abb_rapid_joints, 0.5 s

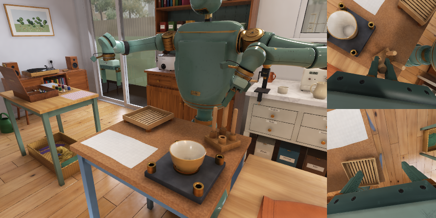R joints 69 69 -59 107 127 -124 79, 421 -382 1089, 0 0 -100, 0 -100 0, 110. L joints 57 76 -58 135 111 -82 9, 347 238 1069, 14 -38 -91, -94 -34 0, 17. Torso joints 415. Base. Camera 1102 479 1334, -75 -55 -36, -59 81 -1
T_ROB_R: MoveAbsJ [68.6,68.9,-58.6,107.4,127.1,-124.2,78.8], vmax, fine, tool0;
T_ROB_R: g_MoveTo 110.0;
T_ROB_L: MoveAbsJ [56.8,76.3,-57.8,134.7,111.0,-82.5,8.5], vmax, fine, tool0;
T_ROB_L: g_MoveTo 17.2;
Set_torso [414.9];
Set_base [0.0,0.0,0.0];

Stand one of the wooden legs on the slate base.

T_ROB_L: MoveAbsJ [65.1,63.6,-59.1,125.8,110.5,-92.0,26.2], vmax, fine, tool0;
T_ROB_L: g_MoveTo 0.4;
Set_base [0.1,0.1,0.0];
